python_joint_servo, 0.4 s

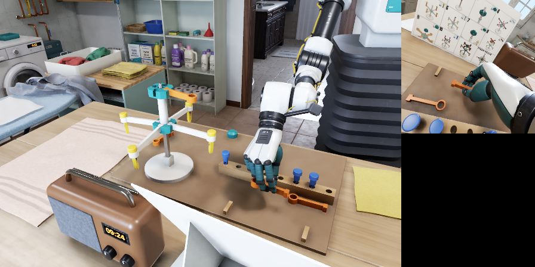R joints 35 15 61 11 -54 19, 646 -368 79, 16 17 -97, 92 -38 8, 3, tips 15 38 124, 24 56 126, 6 57 125, -10 40 59, -21 40 54. Torso joints 463. Base. Camera 1239 -383 553, -84 -22 -49, -24 97 -4
arm.servo_j([0.611, 0.259, 1.070, 0.196, -0.935, 0.340])
arm.gripper.move(0.003)
arm.move_thumb(0.015, 0.038, 0.124)
arm.move_index(0.024, 0.056, 0.126)
arm.move_middle(0.006, 0.057, 0.125)
arm.move_ring(-0.010, 0.040, 0.059)
arm.move_little(-0.021, 0.040, 0.054)
torso.move(0.463)
base.move(0.000, 0.000, 0.000)

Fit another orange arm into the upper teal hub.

arm.servo_j([0.602, 0.304, 1.337, -0.088, -1.258, 0.678])
arm.gripper.move(0.000)
arm.move_thumb(0.017, 0.055, 0.118)
arm.move_index(0.022, 0.047, 0.123)
arm.move_middle(0.005, 0.050, 0.122)
arm.move_ring(-0.010, 0.042, 0.056)
arm.move_little(-0.021, 0.041, 0.052)
